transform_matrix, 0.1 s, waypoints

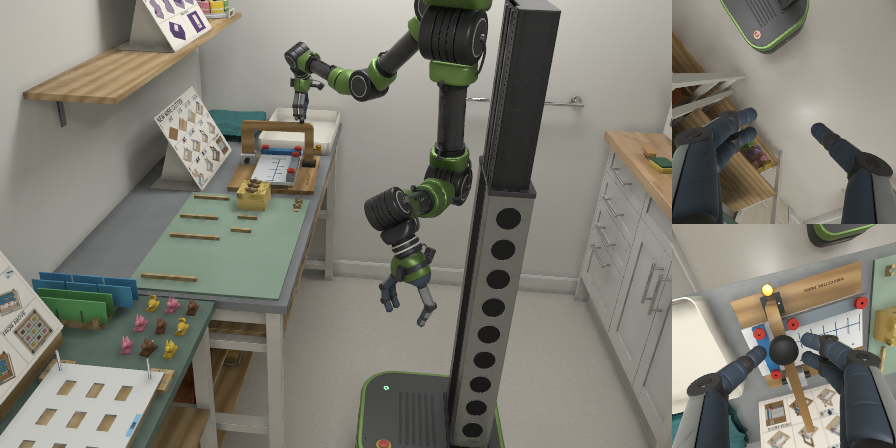R 536 -654 222, 1 11 -99, 14 98 11, 38, tips 0 -28 146, 12 27 147, -12 27 147. L 139 489 166, 0 -6 -100, -78 62 -4, 59, tips 0 39 145, 12 -37 147, -12 -38 146. Base. Camera 202 1615 949, 8 -89 -46, -99 -10 3
right matrix: -0.990 0.138 0.014 0.536 0.139 0.985 0.106 -0.654 0.000 0.107 -0.994 0.222; gripper: 0.038; thumb: 0.000 -0.028 0.146; index: 0.012 0.027 0.147; middle: -0.012 0.027 0.147
left matrix: -0.620 -0.785 -0.001 0.139 -0.783 0.619 -0.059 0.489 0.047 -0.035 -0.998 0.166; gripper: 0.059; thumb: 0.000 0.039 0.145; index: 0.012 -0.037 0.147; middle: -0.012 -0.038 0.146
base: 0.000 0.000 0.000

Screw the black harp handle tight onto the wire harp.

right matrix: -0.817 -0.574 -0.053 0.539 -0.577 0.813 0.076 -0.656 -0.001 0.093 -0.996 0.222; gripper: 0.027; thumb: 0.000 -0.023 0.146; index: 0.012 0.023 0.147; middle: -0.012 0.021 0.147
left matrix: -0.626 -0.780 -0.004 0.140 -0.778 0.625 -0.061 0.489 0.050 -0.036 -0.998 0.166; index: 0.012 -0.038 0.147; middle: -0.012 -0.037 0.146
